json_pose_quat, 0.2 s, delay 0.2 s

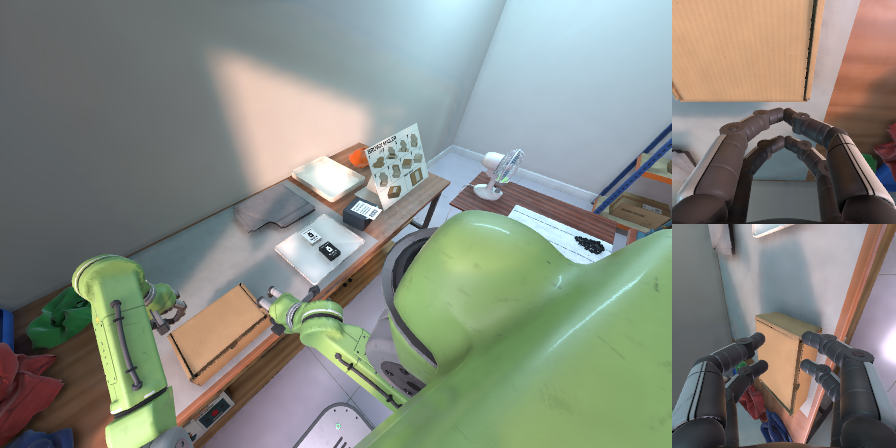R 416 -139 134, 73 10 -67, -66 -9 -74, 40, tips 18 -28 147, 18 28 147, -18 27 146, -18 -28 147. L 582 64 150, 24 -1 -97, 0 100 0, 0, tips 18 4 146, 18 -6 146, -18 -4 146, -18 6 146. Base. Head -45 45. Camera 89 -58 747, 50 -50 -71, -71 -71 0
{"right": {"position": [0.416, -0.139, 0.134], "rotation": [0.306, -0.689, 0.600, -0.266], "gripper": 0.040, "thumb": [0.018, -0.028, 0.147], "index": [0.018, 0.028, 0.147], "middle": [-0.018, 0.027, 0.146], "ring": [-0.018, -0.028, 0.147]}, "left": {"position": [0.582, 0.064, 0.150], "rotation": [0.123, 0.002, 0.992, -0.002], "gripper": 0.000, "thumb": [0.018, 0.004, 0.146], "index": [0.018, -0.006, 0.146], "middle": [-0.018, -0.004, 0.146], "ring": [-0.018, 0.006, 0.146]}, "base": [0.000, 0.000, 0.000], "head": [-0.786, 0.784]}

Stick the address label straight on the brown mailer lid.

{"right": {"position": [0.416, -0.136, 0.134], "rotation": [0.305, -0.690, 0.600, -0.267], "middle": [-0.018, 0.028, 0.146]}, "left": {"position": [0.583, 0.067, 0.150], "rotation": [0.123, 0.002, 0.992, -0.004], "thumb": [0.018, -0.017, 0.134], "index": [0.018, 0.025, 0.126], "middle": [-0.018, 0.026, 0.126], "ring": [-0.018, -0.024, 0.127]}, "base": [-0.004, -0.018, 0.000]}
